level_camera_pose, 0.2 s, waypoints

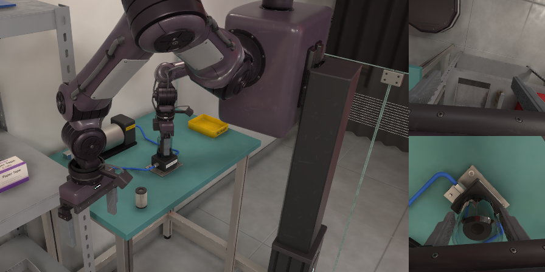R -103 742 1276, 0 100 0, 23 0 -97, 68. L -203 574 646, 0 100 0, -50 0 -87, 110. Base. Camera 831, 3 47 88, 100 -6 0
R474686569500600500523500403068 L449643411500600500450500413110 B500500500

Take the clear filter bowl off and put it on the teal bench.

R474686569500600500565500424043
